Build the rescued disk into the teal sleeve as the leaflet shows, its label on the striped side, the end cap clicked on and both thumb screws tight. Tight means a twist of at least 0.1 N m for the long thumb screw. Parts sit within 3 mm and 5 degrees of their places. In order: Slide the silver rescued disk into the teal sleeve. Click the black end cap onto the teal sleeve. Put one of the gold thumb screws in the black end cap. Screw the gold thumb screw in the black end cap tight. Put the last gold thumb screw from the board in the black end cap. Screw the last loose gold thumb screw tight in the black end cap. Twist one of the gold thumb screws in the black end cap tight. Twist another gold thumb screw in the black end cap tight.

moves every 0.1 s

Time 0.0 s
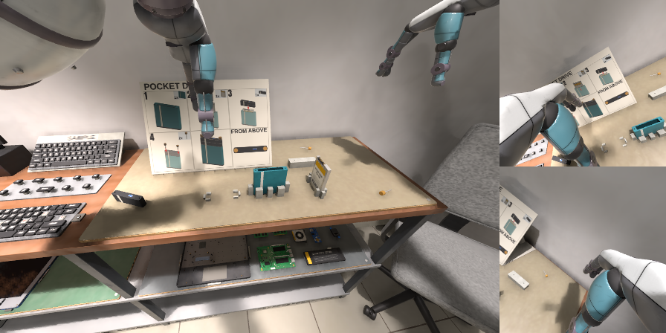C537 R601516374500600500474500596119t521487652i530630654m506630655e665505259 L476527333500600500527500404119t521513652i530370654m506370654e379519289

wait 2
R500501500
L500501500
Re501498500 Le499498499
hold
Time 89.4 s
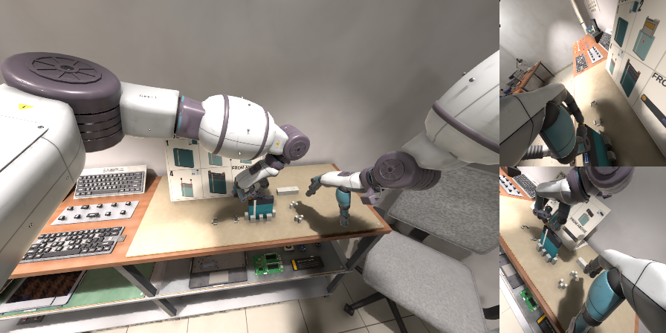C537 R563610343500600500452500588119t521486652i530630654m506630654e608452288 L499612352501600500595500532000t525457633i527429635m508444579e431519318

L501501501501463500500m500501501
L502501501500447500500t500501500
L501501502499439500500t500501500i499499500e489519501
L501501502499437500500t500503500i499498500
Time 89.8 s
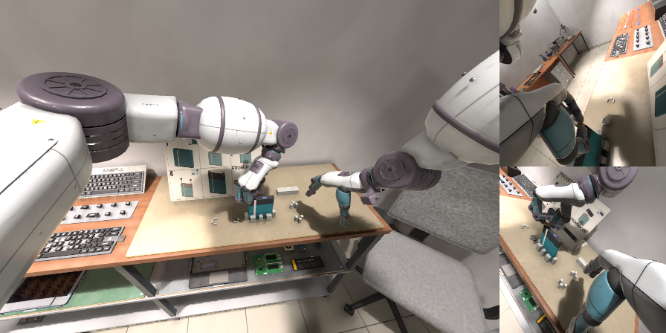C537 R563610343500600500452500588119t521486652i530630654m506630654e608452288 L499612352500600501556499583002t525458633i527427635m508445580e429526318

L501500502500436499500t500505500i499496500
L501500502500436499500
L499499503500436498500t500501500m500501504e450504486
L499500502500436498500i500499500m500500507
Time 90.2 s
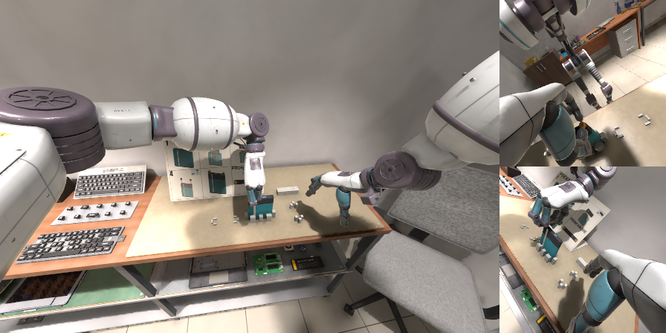C537 R563610343500600500452500588119t521486652i530630654m506630654e608452288 L500612353498600501482499598008t524462633i526423636m508445581e414529315

L498499502500436498500m500501509
L498499501500437497500m500500507e443485472
L498499502501439497500m500500505
L498499501502442498500
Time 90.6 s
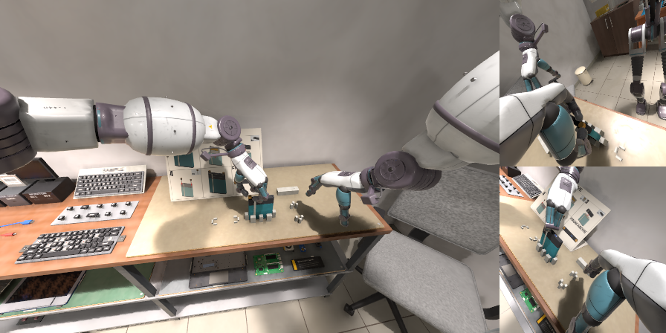C537 R563610343500600500452500588119t521486652i530630654m506630654e609452288 L499612354497600499408498539007t524461633i526422636m508446591e394522305

L498499500501449498500
L499498500501458497500
L499499500502472498500t500497501i501504500
L500500500502487499500t500495501i501505500
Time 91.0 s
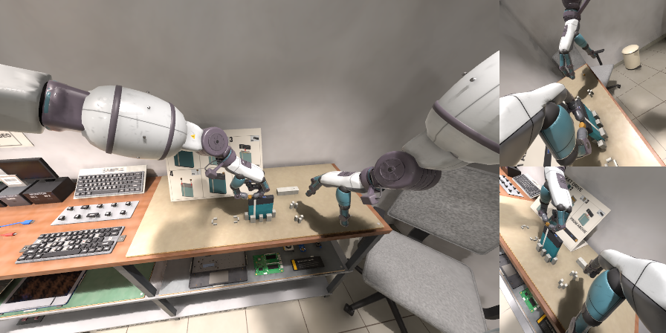C537 R563610343500600500452500588119t521486652i530630654m506630654e608452288 L499612355499600499402499481006t524461633i527423636m508446592e391503298

Lt500496500i501505500
L499501500t500501499i500500499
Lt500499498i500501498m500500499
Lt500495497i500504497m500500497
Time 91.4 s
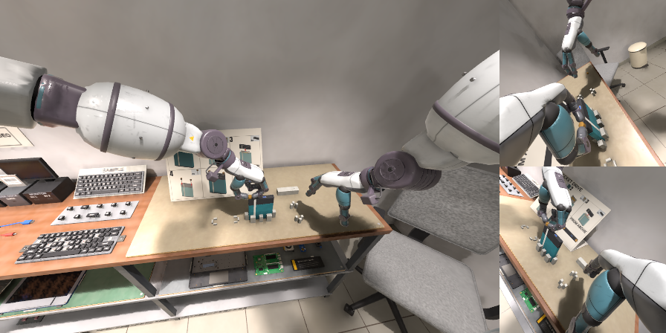C537 R563610343500600500452500588119t521486652i530630654m506630654e608452288 L499612354500600500403500478002t524459633i527427634m508446592e392501297

Lt501491497i501508497m500500496
Lm500500496
L500500500500506500500i501507498m500500496
L501500500500518500500t501492497i501507497m500500496
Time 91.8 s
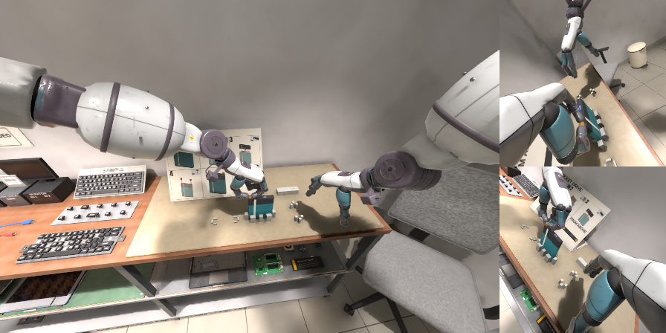C537 R563610343500600500452500588119t521486652i530630654m506630654e608452288 L499612355499600500402500480000t524457632i527429634m509446587e391503298

L501501500500532500500m500500496
L502501500499545500500i502508497m500500496e503555517
L502501500499554500500
L503501499499560501500m500500497
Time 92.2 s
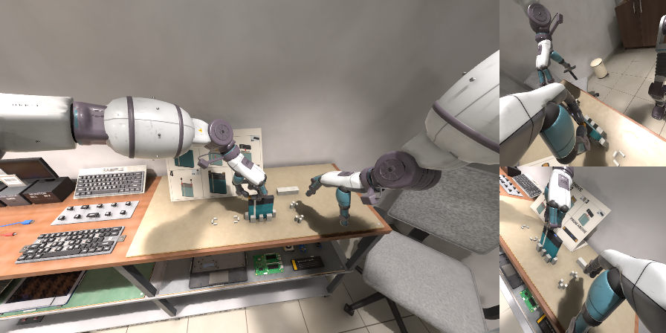C537 R563609343500600500452500588119t521486652i530630654m506630654e608452288 L499612354500600501407500536000t524456633i528429635m509446582e392523304

L503501498499562501500
L502501497499564501500m500499498e557513527
L501501497500564502500
L501501497500564502500
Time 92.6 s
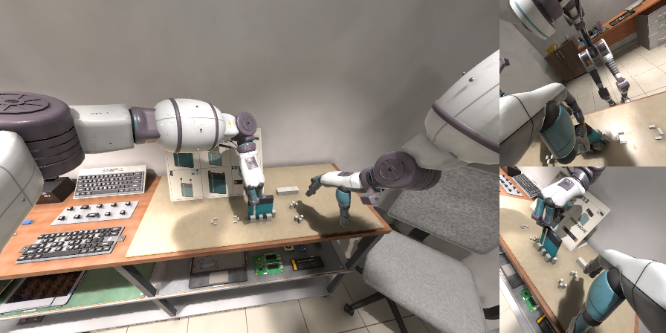C537 R563610343500600500452500588119t521486652i530630654m506630654e608452288 L499612353502600501468500595000t524456632i528429635m509445579e411530314

L501501497500564503500
L500501498500564503500e545489510
L499501498501564503500
L498501499501564502500
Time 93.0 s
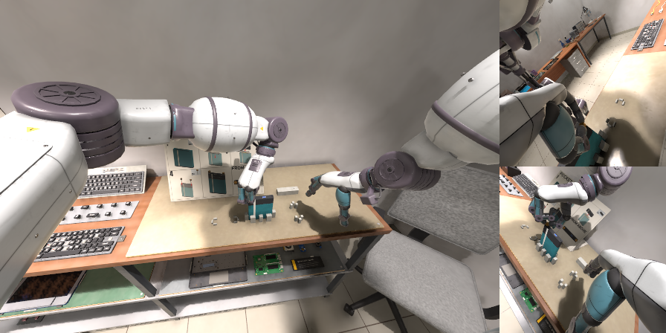C537 R563610343500600500452500588119t521486652i530630654m506630654e608452288 L499612352502600500553499585000t524456632i528429635m509445579e427527318

L498501498501561502500e516473499
L498500499501550502500e511469497
L498500500501531502500t501495498i500505497
L499501500500503501500t500499499i500501499
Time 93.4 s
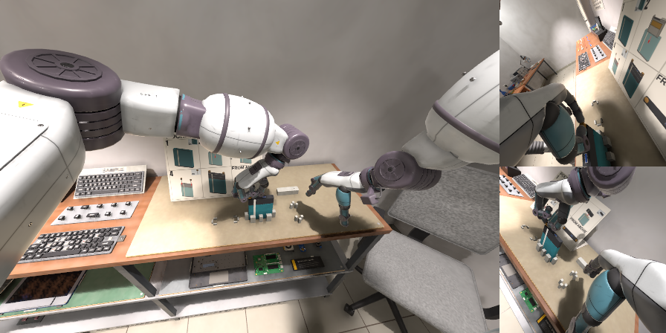C537 R563609343500600500452500588119t521486652i530630654m506630654e608452288 L498612352500600500595500532000t524456633i528429635m509445579e431518318

L501501501500477500500t500501500i500499500
L502501502500456500500
L502501502500443500500t500501500i500499500e492517501
L502501502500437500500i500499500
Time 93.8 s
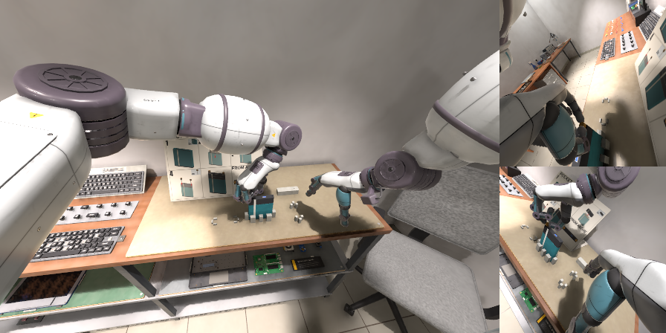C537 R563610343500600500452500588119t521486652i530630654m506630654e608452288 L499612352500600501567500574002t523458633i528428635m509445579e430523318

L501500502500436500500t501504500i500496500
L500500502499436499500t501504500i500496500
L499499503500436498500e454506489
L499499503500436498500t500500501i499498500m500501506
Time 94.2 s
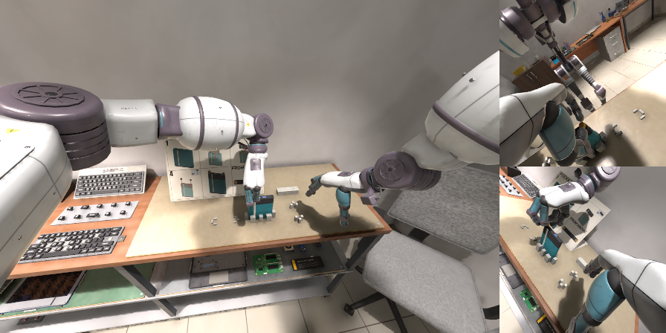C537 R563610343500600500452500588119t521486652i530630654m506630654e608452288 L500612353499600501496499600007t524462633i528424635m509445579e417528316

L499499502500436498500m500500507
L498499502500435498500i499499500m500500507e442488474
L498498502500436498500m500500507
L498498501501439497500m500500506
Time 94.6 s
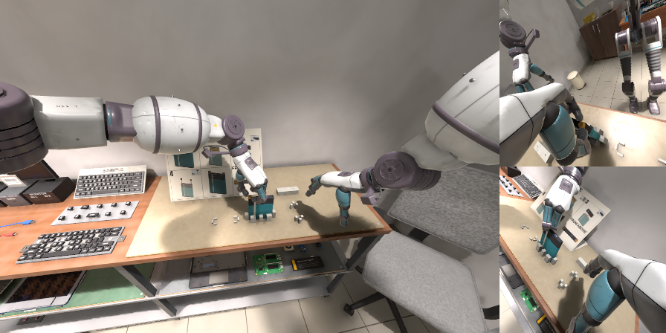C537 R563610343500600500452500588119t521486652i530630654m506630654e609452288 L499613354497600500420498559007t524461633i527422635m509445587e397522307

L499499500501442497500m500500504
Re499499499 L498498500501452497500m500500502e489446478
L499498500501463498500
L499499500501479498500
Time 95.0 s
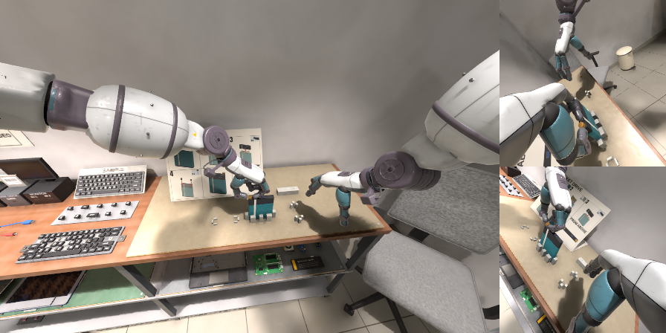C537 R563610343500600500452500588119t521486652i530630654m506630654e609452288 L499612355499600499401499485007t524461634i527422635m509446593e393502299

L500499500501492499500
hold
hold
hold
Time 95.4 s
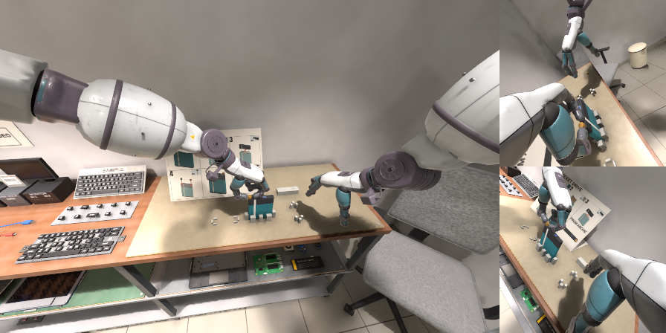C537 R563610343500600500452500588119t521486652i530630654m506630654e608452288 L499612354500600500403500478007t524461634i527422635m509446593e394498297

Lt500496500i500503500
Lt500495500i500505500
Li500505500
Lt500501500i500505500
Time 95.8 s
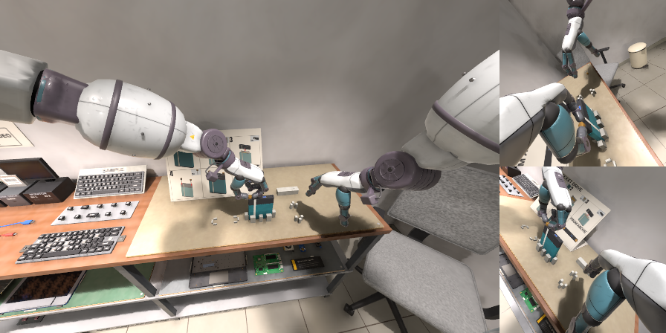C537 R563610343500600500452500588119t521486652i530630654m506630654e608452288 L499612354500600500402500478001t524458634i527427635m509446593e393498298

Li500502500
Lt501496497i501504497m500500499
Lt501489495i501508495m500501496
Lt502486493i503511493
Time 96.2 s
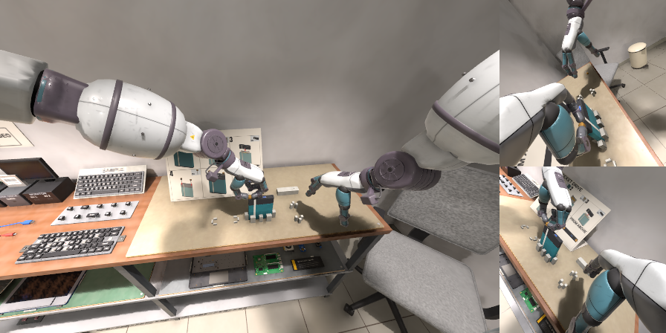C537 R563610343500600500452500588119t521486652i530630654m506630654e608452288 L499612354500600500402500478000t524457632i527429634m509446591e393498298

L500500500500506500500i502511494m500500496
L501500500500517500500i502512494m500500496
L501501500500532500500m500500496
L501501500500545500500t501488495m500500496
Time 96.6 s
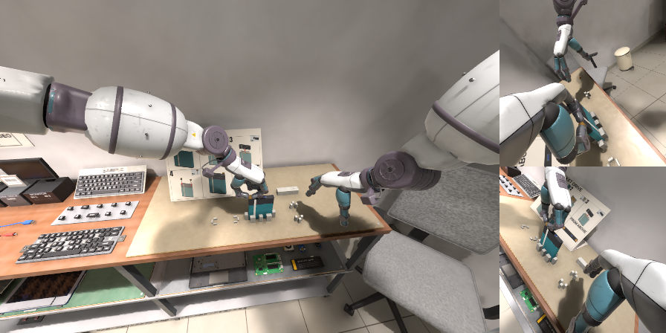C537 R563610343500600500452500588119t521486652i530630654m506630654e608452288 L499612354500600501400500500000t525456632i527429635m509446586e390509300

L502501500499553500500m500500496
L503500499499555501500
L503500499499549501500m500500497
L503500499499538501500
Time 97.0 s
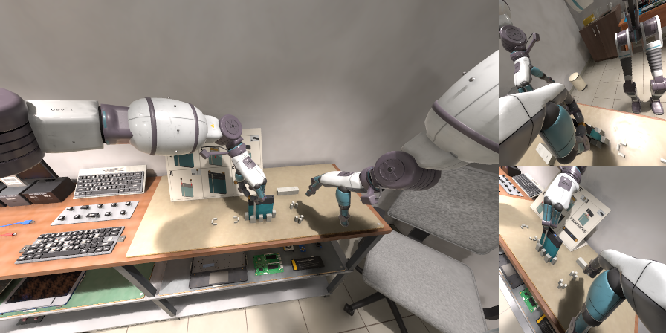C537 R563610343500600500452500588119t521486652i530630654m506630654e608452288 L499612354501600501425500566000t524456632i527429635m509446581e399526308

L501501499499528501500m500499498
L501501498500524501500
L501501498500522501500m500498499
L501500499500522502500
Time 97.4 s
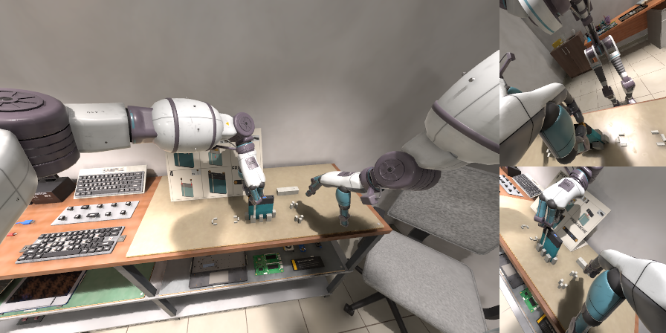C537 R563610343500600500452500588119t521486652i530630654m506630654e608452288 L500612353501600501453500588000t524456632i527429635m509445579e408529313

L501500499500522502500
L501500499500522501500
L501500499500522501500
L500501499500522501500e521496506
